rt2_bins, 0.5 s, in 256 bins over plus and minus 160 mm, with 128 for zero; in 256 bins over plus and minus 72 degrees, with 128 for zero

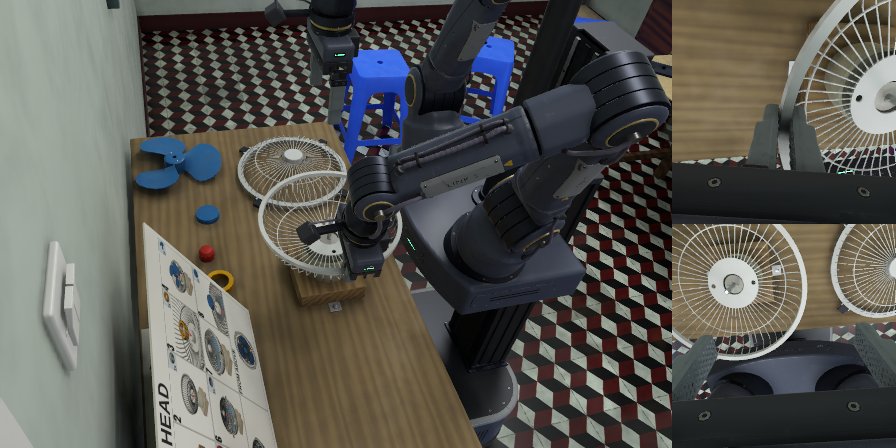R 377 1 1163, 0 0 -100, 0 -100 0, 110. L 377 220 963, 0 -19 -98, -3 -98 19, 8. Base. Camera 623 794 1678, -25 -67 -70, -96 27 9

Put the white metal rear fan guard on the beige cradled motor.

0 128 128 128 128 128 128 0 128 127 119 129 127 128 255 128 128 128
